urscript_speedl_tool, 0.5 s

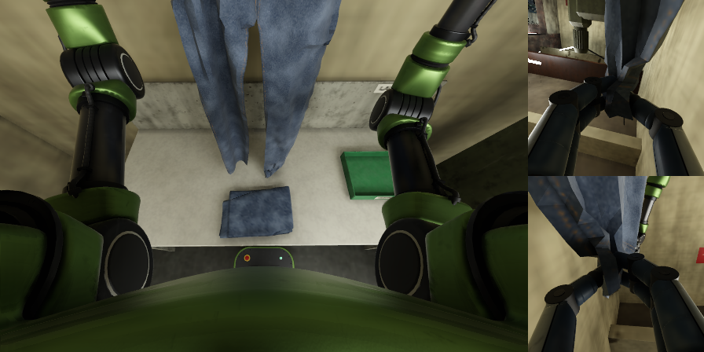R 153 5 532, -99 4 13, -13 0 -99, 0, tips 0 -9 146, 12 4 147, -12 4 146. L -132 -71 528, 98 0 -18, 18 3 98, 0, tips 0 5 145, 12 -7 147, -12 -7 148. Base. Head 0 63. Camera 984, 0 89 45, 100 0 0

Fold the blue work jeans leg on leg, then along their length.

speedl(in_tool([-0.116, -0.013, -0.012, -0.06, 0.16, -0.01]), a=5) # right
rq_move(255) # right
set_thumb([0.000, 0.000, 0.000]) # right
set_index([0.000, 0.000, 0.000]) # right
set_middle([0.000, 0.000, 0.000]) # right
speedl(in_tool([-0.019, 0.013, -0.031, -0.33, 0.21, 0.00]), a=5) # left
rq_move(255) # left
set_thumb([0.000, 0.000, 0.000]) # left
set_index([0.000, 0.000, 0.000]) # left
set_middle([0.000, 0.000, 0.000]) # left
set_base([0.000, 0.000, 0.000])
set_head([0.00, 0.00])
